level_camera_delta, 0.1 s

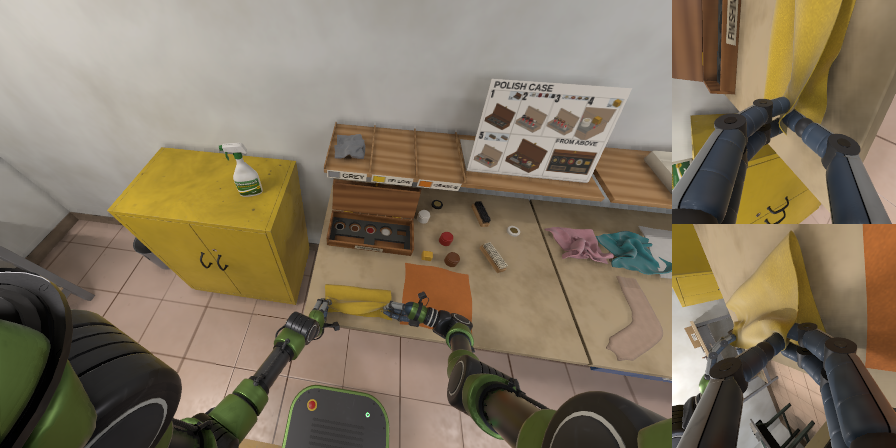R 190 970 330, -69 64 33, 57 77 -29, 0, tips 0 -5 146, 12 5 148, -12 3 147. L -36 973 349, 29 55 78, 1 82 -58, 0, tips 0 6 146, 12 -3 148, -12 -3 147. Base. Camera 1811, 0 80 60, 100 0 0

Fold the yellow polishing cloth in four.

R500506497501500500500t500511495i500491496m500491496 L500507497500500500500t500490495i500510495m500508496 B500500500
